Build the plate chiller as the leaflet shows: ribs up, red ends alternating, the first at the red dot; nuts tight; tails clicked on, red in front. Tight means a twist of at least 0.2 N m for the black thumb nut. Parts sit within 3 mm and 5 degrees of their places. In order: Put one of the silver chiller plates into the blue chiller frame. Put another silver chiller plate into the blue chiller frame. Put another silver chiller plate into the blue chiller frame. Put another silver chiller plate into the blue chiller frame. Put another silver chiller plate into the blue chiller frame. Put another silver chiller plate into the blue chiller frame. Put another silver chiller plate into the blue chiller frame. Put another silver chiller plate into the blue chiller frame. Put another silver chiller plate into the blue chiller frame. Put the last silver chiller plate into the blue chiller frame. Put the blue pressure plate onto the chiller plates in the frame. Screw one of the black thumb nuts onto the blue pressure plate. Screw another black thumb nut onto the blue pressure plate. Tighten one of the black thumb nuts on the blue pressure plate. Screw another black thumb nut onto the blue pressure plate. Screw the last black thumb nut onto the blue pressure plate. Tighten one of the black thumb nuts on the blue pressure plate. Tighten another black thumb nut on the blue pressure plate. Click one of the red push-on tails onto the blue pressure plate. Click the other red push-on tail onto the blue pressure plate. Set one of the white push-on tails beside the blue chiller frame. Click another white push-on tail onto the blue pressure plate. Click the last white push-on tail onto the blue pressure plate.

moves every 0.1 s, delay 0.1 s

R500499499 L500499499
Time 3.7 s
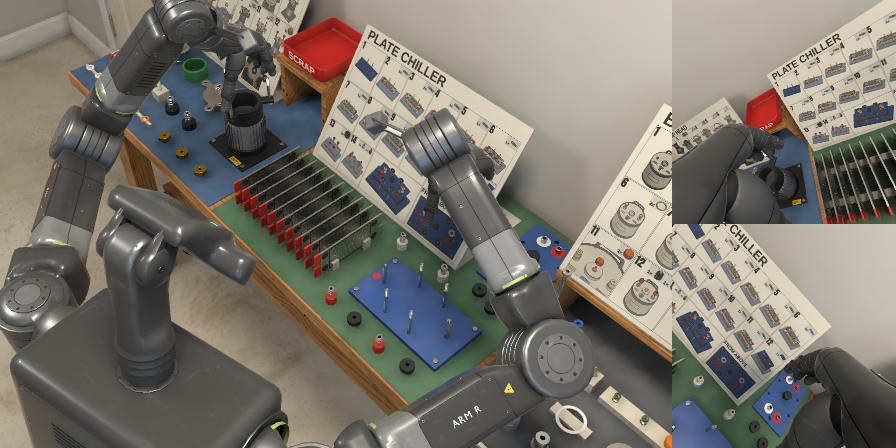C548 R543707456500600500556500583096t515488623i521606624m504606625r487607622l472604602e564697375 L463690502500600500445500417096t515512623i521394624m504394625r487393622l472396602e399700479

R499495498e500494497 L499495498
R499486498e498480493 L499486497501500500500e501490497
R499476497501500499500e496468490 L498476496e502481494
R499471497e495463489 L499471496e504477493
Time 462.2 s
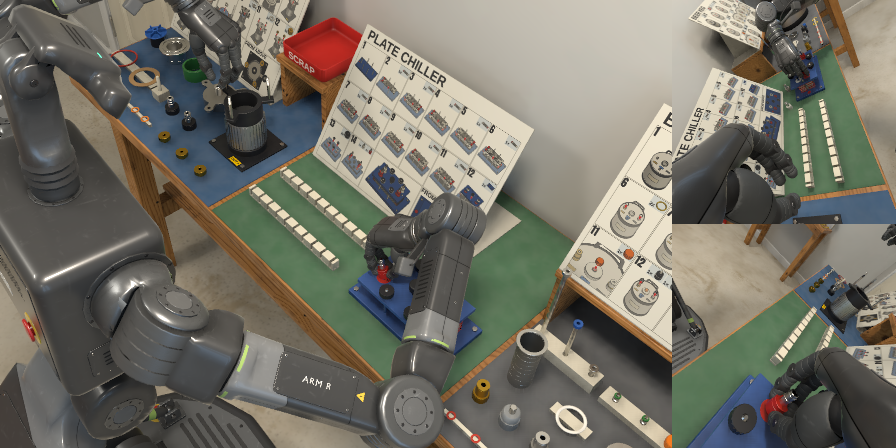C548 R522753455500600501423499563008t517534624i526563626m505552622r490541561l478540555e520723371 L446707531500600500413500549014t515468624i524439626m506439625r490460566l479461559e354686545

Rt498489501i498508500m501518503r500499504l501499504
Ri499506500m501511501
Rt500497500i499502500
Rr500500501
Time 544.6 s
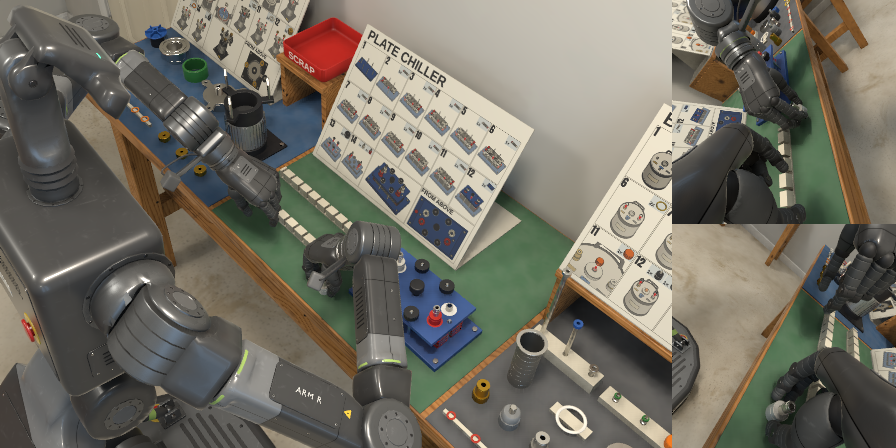C548 R495768458500600500435500576018t515530625i524562626m506564625r490540565l479539559e513734366 L465751485510598516413501549023t515480625i515426626m506457574r490460566l479461560e387701547

Rt500501499i500498499m500495500
Rm500495500
R500497499t501507498i499495498m500498499
R501487499t502515496i499492498m500497498r500500498l500501498
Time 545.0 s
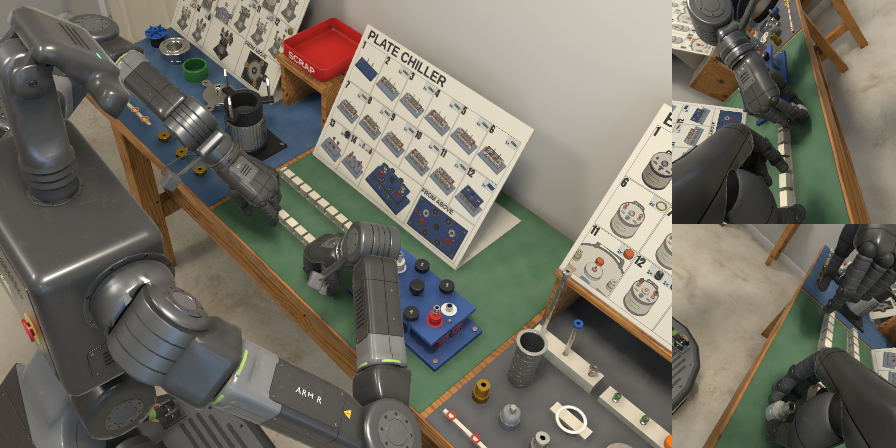C548 R495768458500600500435500576015t515529625i524560625m506560626r490540565l479539559e513734366 L465751485510598516413501549023t515480625i515426626m506457574r490460566l479461560e387701547

R504474499500499500500t502517496i499491498m500497497r500500497l501500497
R511461496500498500500m500495498
R519454492500496500500m500494497r500500497l501500497
R527454489500495500500i498491497r500500497
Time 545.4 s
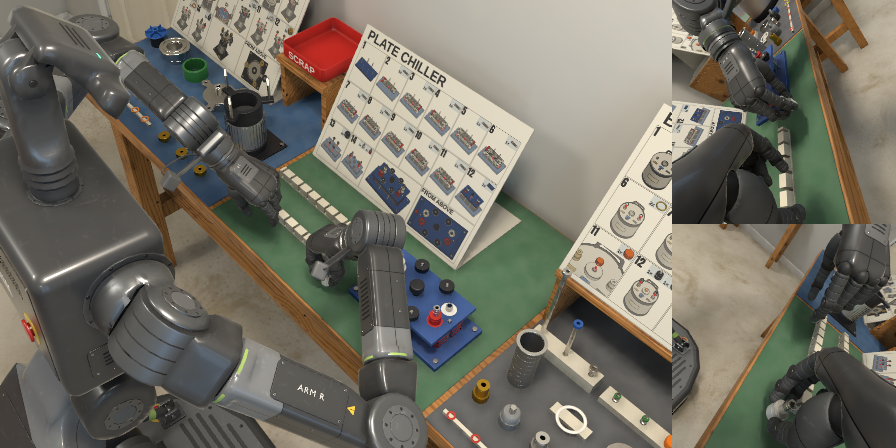C548 R498757457500600500434500575013t515533624i525559626m506561625r490540563l479539557e517728367 L465751485510598516413501549023t515480625i515426626m506457574r490460566l479461560e387701547

R532458487500494501500t502516495i497490497m499492497l500500498
R540467484500493501500t502518494m499492496r500500497l500500498
R545478481499492500500t503519494i497489496m499491496l500500498
R550489480499491500500r500501497l500501498
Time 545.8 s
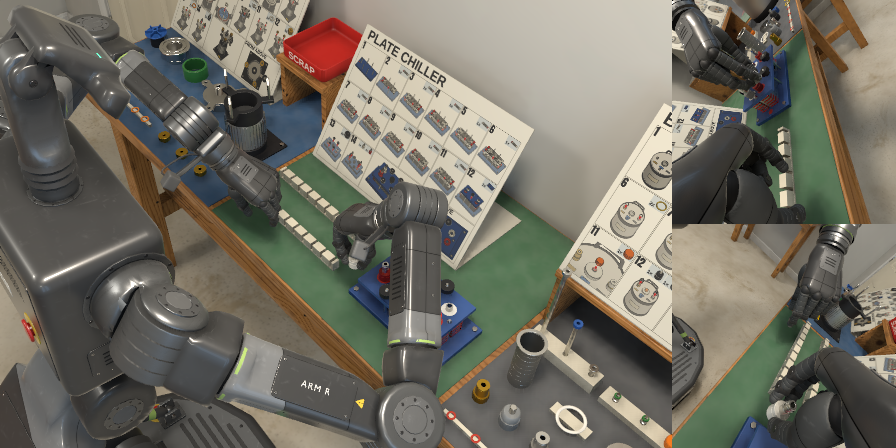C548 R513741451499600500427499568012t514533624i524558626m506561625r490540559l479539554e521719366 L465751485510598516413501549023t515480625i515426626m506457574r490460566l479461560e387701547

R550497480500490500500l500501498
R550505481500490500500i498490497
R547510481500491499500
R543515483499492499500r499501499l500501499e504492508
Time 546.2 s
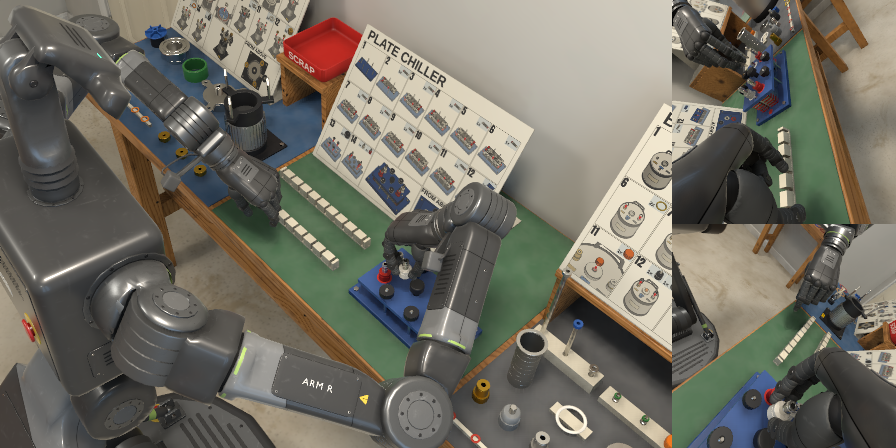C548 R534741443499600501418499558012t514532625i524558626m506561625r490541557l479540552e523716368 L465751484510598516413501549023t515480625i515426626m506457574r490460566l479461560e387701547

R535517486499493499500e504493509
R525515490499495499500
R514510495500497499500i498490496r500502499l500501500
R506506498
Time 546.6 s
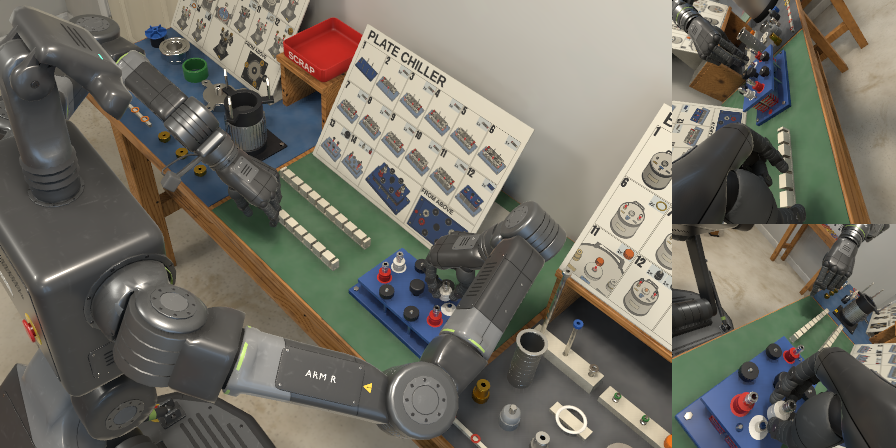C548 R547748438499600500414499550012t514533625i524558626m506561625r490542556l478541551e524714371 L465751484510598516413501549023t515480625i515426626m506457574r490460566l479461560e387701547

R501504499
hold
hold
hold
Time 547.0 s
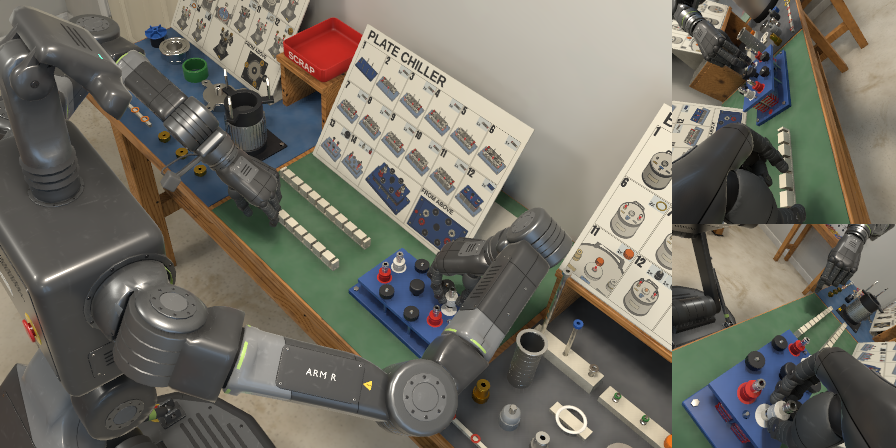C548 R548749438499600500413499550012t514532625i524558626m506560625r490543556l478542551e524714371 L465751484510598516413501549023t515480625i515426626m506457574r490460566l479461560e387701547

R499499498499500501500
R499499497498500502500
R498500497
R498500498499500501500
R498500499
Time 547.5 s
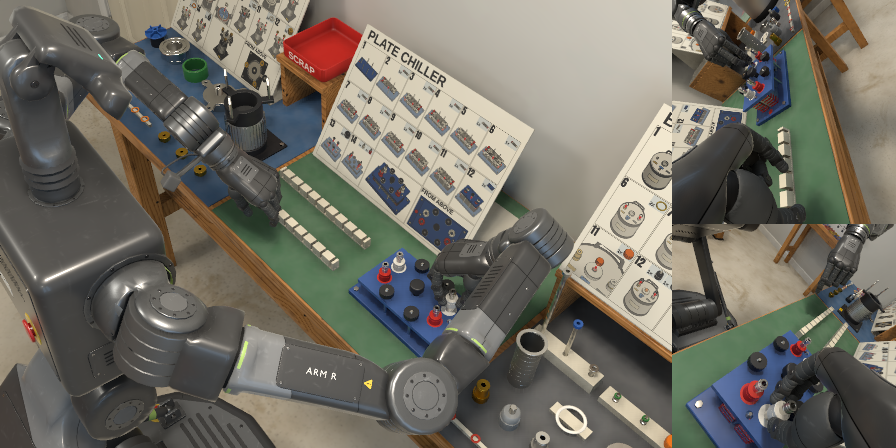C548 R548750437498600498413499550012t514532625i524558626m506560625r490543556l478542551e524714372 L465751484510598516413501549023t515480625i515426626m506457574r490460566l479461560e387701547

hold
hold
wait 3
R498499500
hold
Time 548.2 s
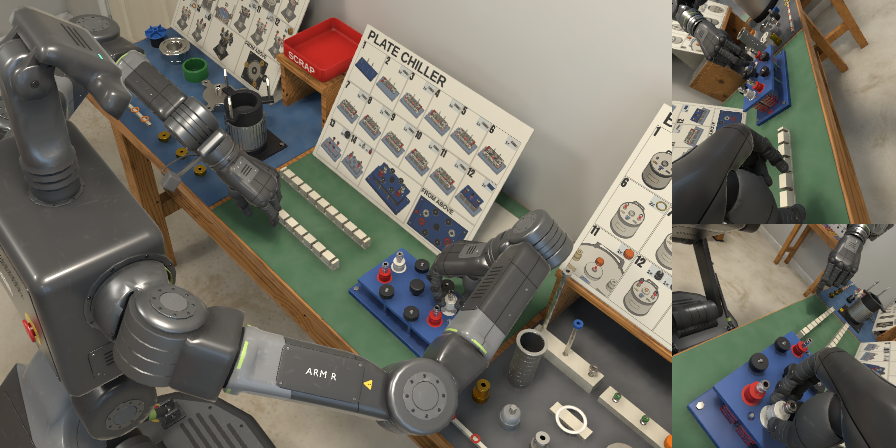C548 R548750437497600498413498550012t514532625i524558626m506560625r490543556l478542551e524714372 L465751484510598516413501549023t515480625i515426626m506457574r490460566l479461560e387701547

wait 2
R500499500
R500499501500500501500
hold
R499499501
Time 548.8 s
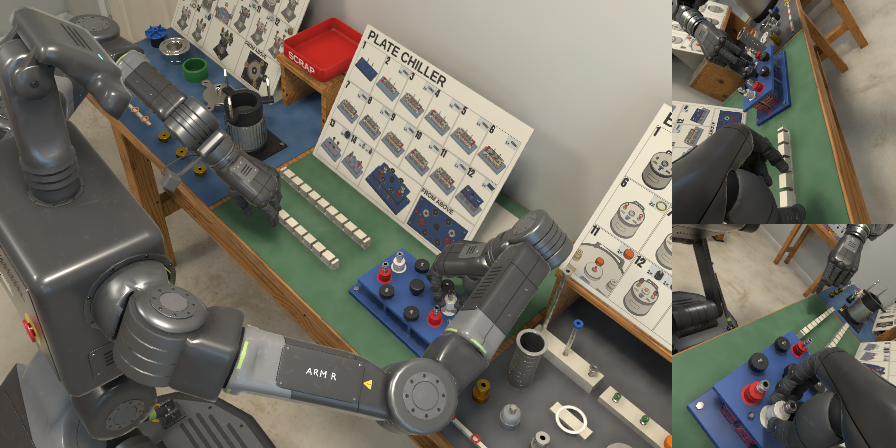C548 R548750437496600498413498550012t514532625i524558626m506560625r490543556l478542551e524714372 L465751484510598516413501549023t515480625i515426626m506457574r490460566l479461560e387701547

hold
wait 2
R499500499
R500500499
hold
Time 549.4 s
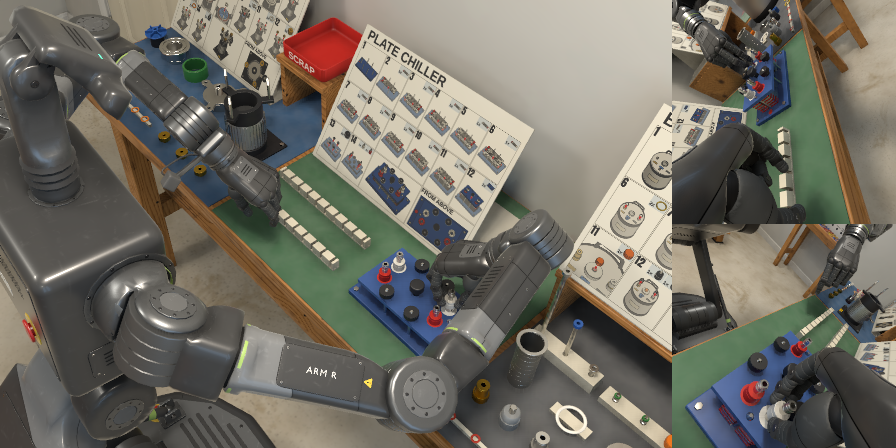C548 R548751437496600498413498550012t514532625i524558626m506560625r490543556l478542551e524714372 L465751484510598516413501549023t515480625i515426626m506457574r490460566l479461560e387701547

R499500500
hold
R498501499
R499501499
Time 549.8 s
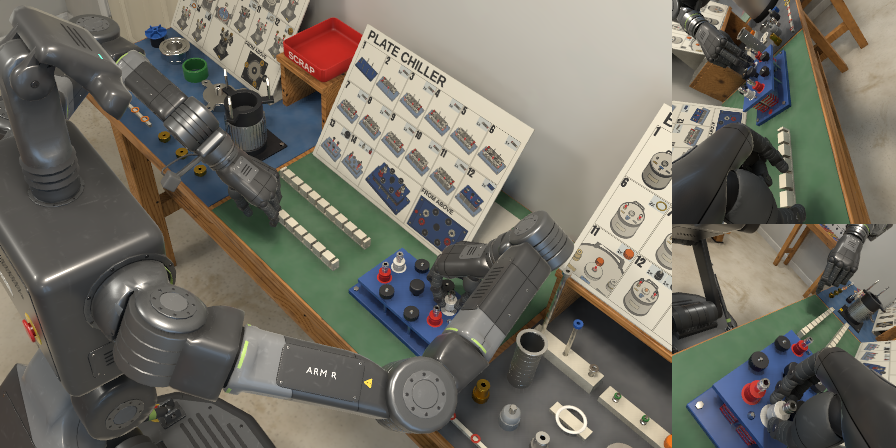C548 R548751437496600498413498550012t514532625i524558626m506560625r490543556l478542551e524715372 L465751484510598516413501549023t515480625i515426626m506457574r490460566l479461560e387701547

R499502500
R499502500
R499502500
hold
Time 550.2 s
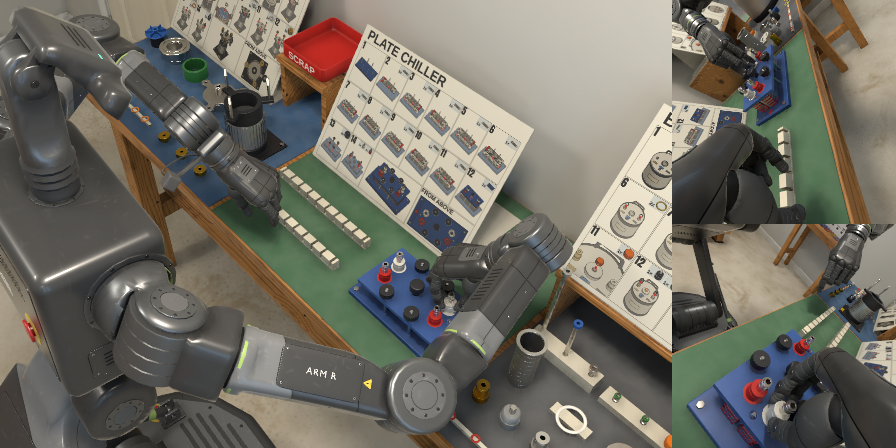C548 R548752437496600498413498550012t514532625i524558626m506560625r490543556l478542551e524715372 L465751484510598516413501549023t515480625i515426626m506457574r490460566l479461560e387701547

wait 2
R499499500t503522492i498489496m500490496
R499501500500500499500t503523492i498488496
R499502500
R499502499
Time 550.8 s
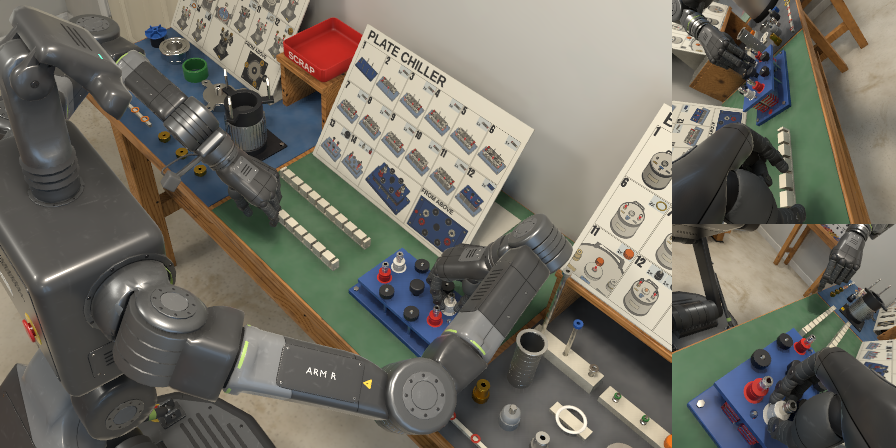C548 R548753437497600498413498550012t514533625i524558626m506561625r490543556l478542551e524716372 L465751484510598516413501549023t515480625i515426626m506457574r490460566l479461560e387701547

R499501499i497488495
R499502500m500489495
R500503500
R500503499
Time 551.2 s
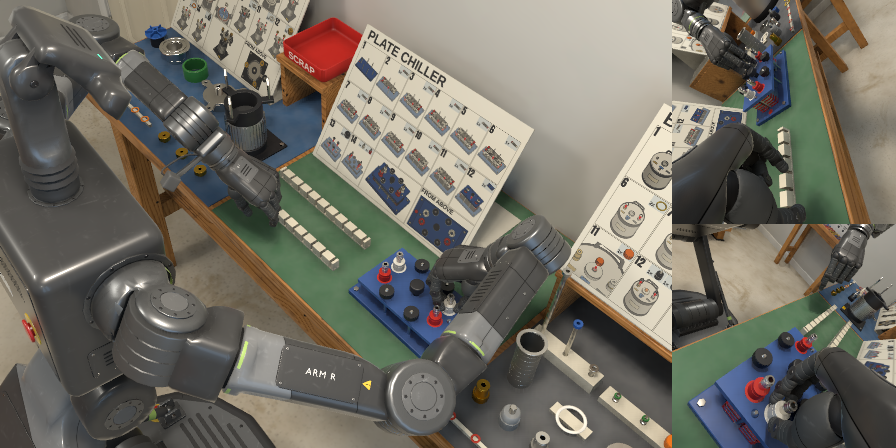C548 R548754437497600498413498550012t514533625i524558626m507561625r490543556l478542551e524716372 L465751484510598516413501549023t515480625i515426626m506457574r490460566l479461560e387701547

R500503499
R499504499
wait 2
R500502499
R499500499
R499498499
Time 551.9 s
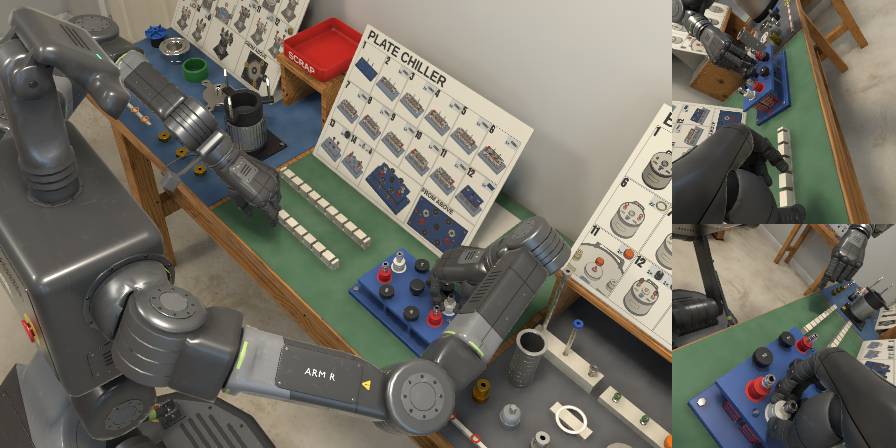C548 R548754437497600498413498550011t515533625i524558626m507560625r490543556l478542551e523716372 L465751485510598516413501549023t515480625i515426626m506457574r490460566l479461560e387701547

R499496500
R499495500
hold
R499496500500500500500
hold
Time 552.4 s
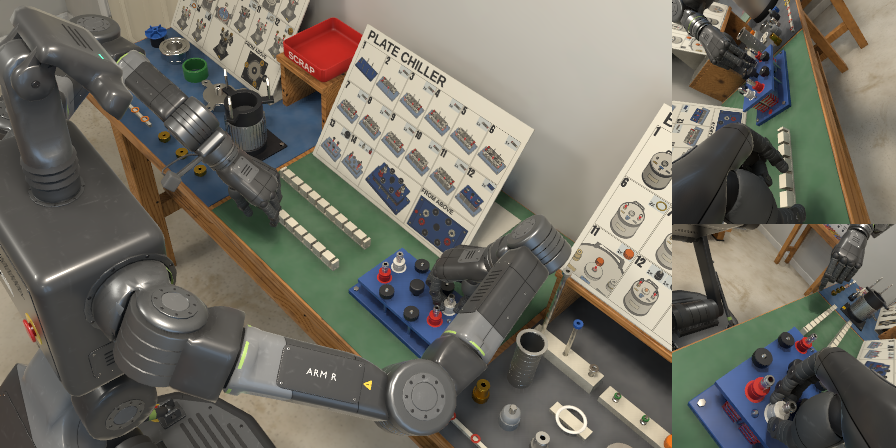C548 R548753437497600498413498550012t515532625i524558626m507561625r490543556l478542551e524716372 L465751484510598516413501549023t515480625i515426626m506457574r490460566l479461560e387701547

hold
R499497500t502512497i499494499m499494498
R499498500t499500500i500499500m500499500
Rt500499500i500501500m500501500
Rt500499499i500501499m500502499
Rt500499499i499502499m500502499
R500497500t500498500i500503500m500503500
R499488500t500492500i500511500m500508500r500498504l501498502
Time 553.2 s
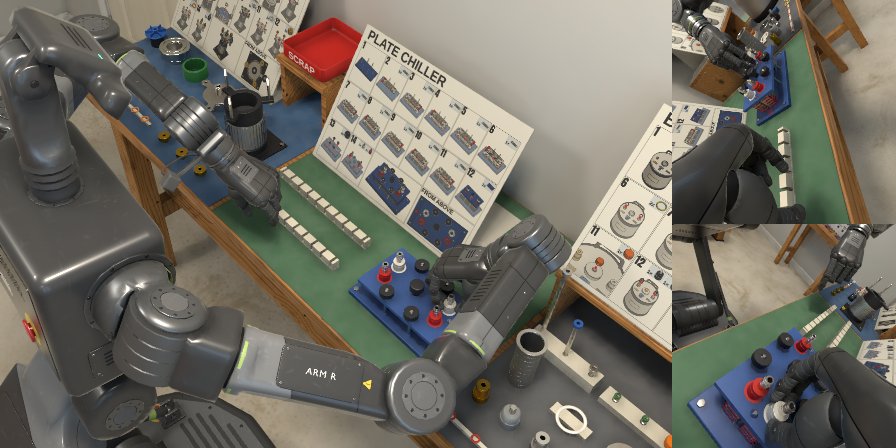C548 R548753437497600498413498550017t515530624i524561626m507563625r490543556l478542551e524715372 L465751484510598516413501549023t515480625i515426626m506457574r490460566l479461560e387701547

R499476500t500489500i500514500m500512500r500499503l500499503
R499469500m500509500r500498507l501498506e506481498
R498465500i500505500r500500504l500499504e507476497
R498459499r500500504e507472497
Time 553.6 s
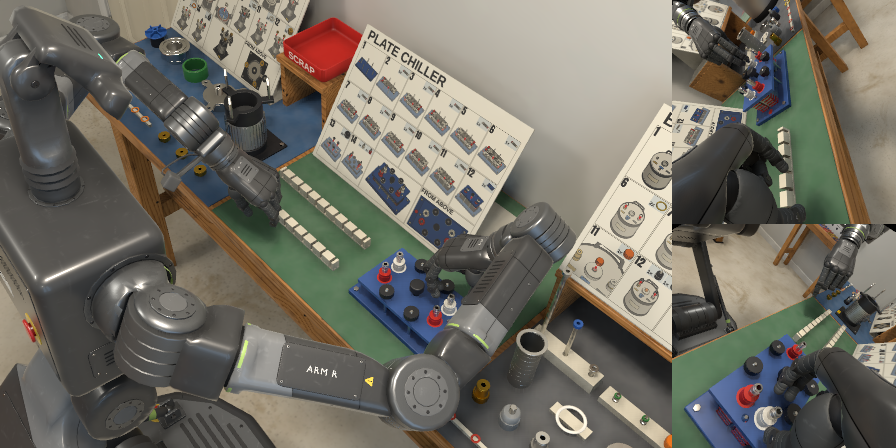C548 R548744437497600498413498550039t514520624i524574626m507574625r490541561l478540555e526709372 L465751484510598516413501549023t515480625i515426626m506457574r490460566l479461560e387701547

R499454496500501500500r500500502l500500502e506470495
R503455485500506500500r500500502e504471484
R506463471500512499500e499480469
R509476460501516499500r500499501l501500501e494490459
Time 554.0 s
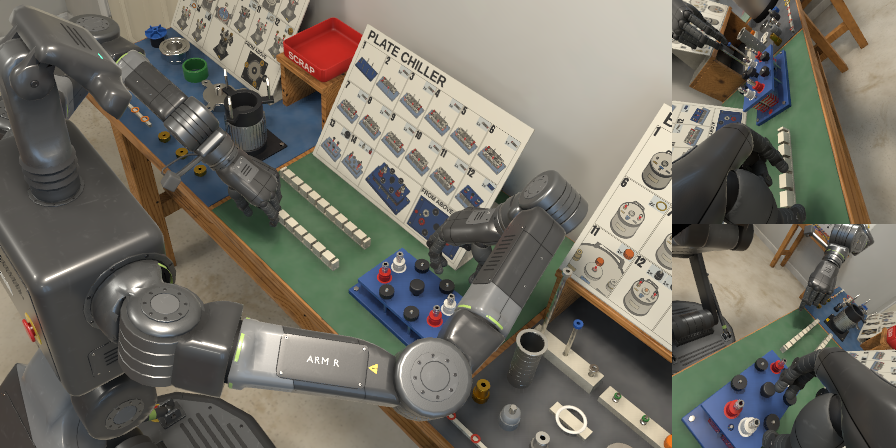C548 R549726433497600498416499555041t514519624i524574626m507575625r490541564l478540558e527698365 L465751485510598516413501549023t515480625i515426626m506457574r490460566l479461560e387701547

R511488454501518499500r500499501e490496454
R511495452501519500500l500500501e486498453
R510495453500519499500r500499501l500499501e484495454
R509495459500517499500
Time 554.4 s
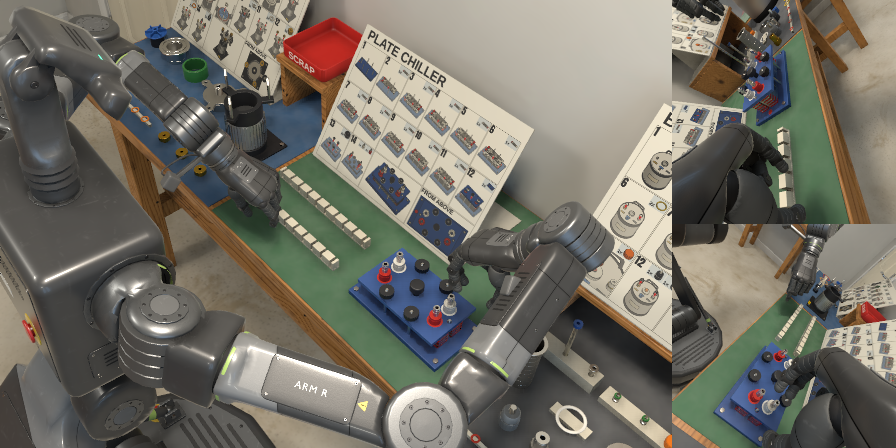C548 R554721414498600500433499574041t514519624i524574626m507575625r490541565l479540559e522696346 L465751484510598516413501549023t515480625i515426626m506457574r490460566l479461560e387701547

R508495466500514499500r500500501
R506495476500510499500
R504496485500506499500
R502498492500503500500
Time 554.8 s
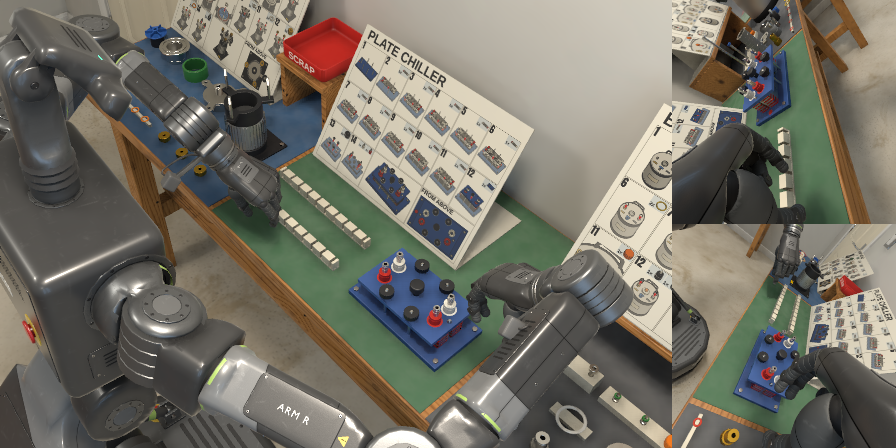C548 R557720401499600500448500585041t514519624i524574626m507575625r490540566l479539560e517694336 L465751484510598516413501549023t515480625i515426626m506457574r490460566l479461560e387701547

R500498496500502500500
hold
hold
hold
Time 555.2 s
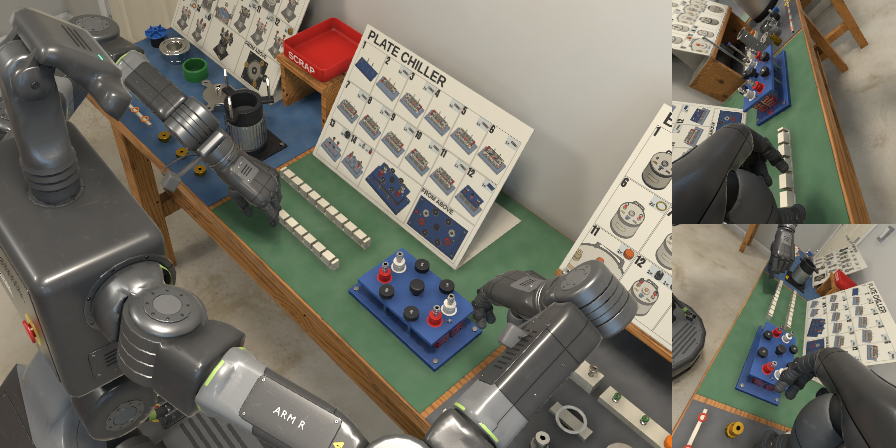C548 R558719400499600500450500587041t514519624i524574626m507575625r490540566l479539560e516694335 L465751484510598516413500549023t515480625i515426626m506457574r490460566l479461560e387701547

hold
hold
hold
hold
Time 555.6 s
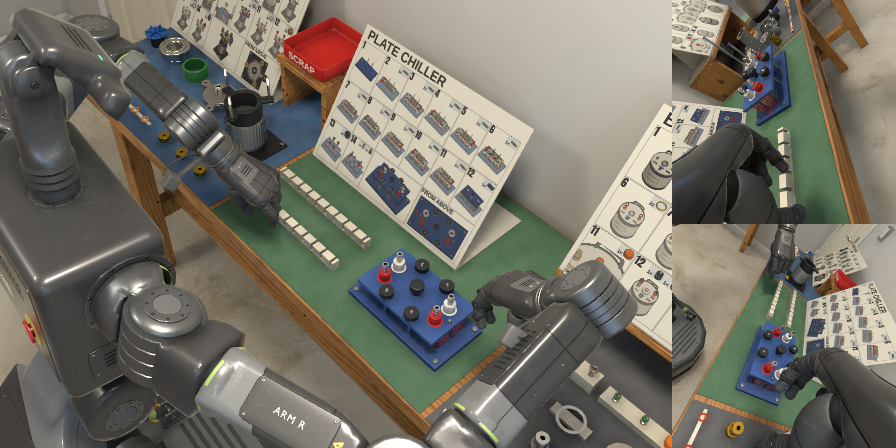C548 R558719400499600500450500587041t514519624i524574626m507575625r490540566l479539560e517694335 L465751484510598516413500549023t515480625i515426626m506457574r490460566l479461560e387701547

hold
hold
hold
hold
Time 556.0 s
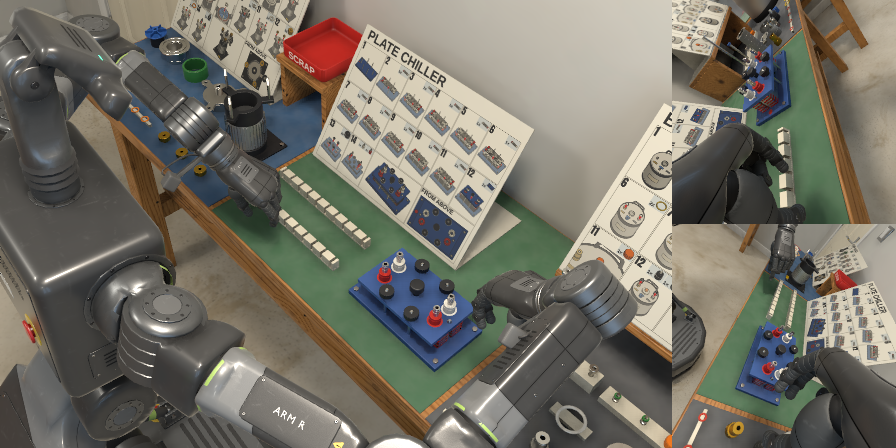C548 R558719400499600500450500587041t514519624i524574626m507575625r490540566l479539560e517694335 L465751484510598516413500549023t515480625i515426626m506457574r490460566l479461560e387701547

done
